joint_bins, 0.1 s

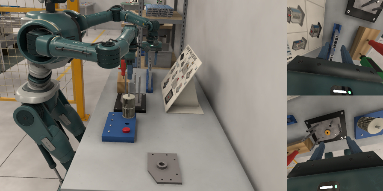R joints 87 24 -81 106 -91 98 82, 405 -43 979, 0 0 -100, 0 -100 0, 70. L joints 105 40 -108 90 -79 82 -43, 512 215 971, 0 0 -100, -100 0 0, 38. Torso joints 383. Base. Camera 474 -1288 1390, 0 92 -39, 100 1 4

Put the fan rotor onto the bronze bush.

127 144 130 135 128 128 119 176 128 128 128 128 128 128 128 89 128 128 128 128
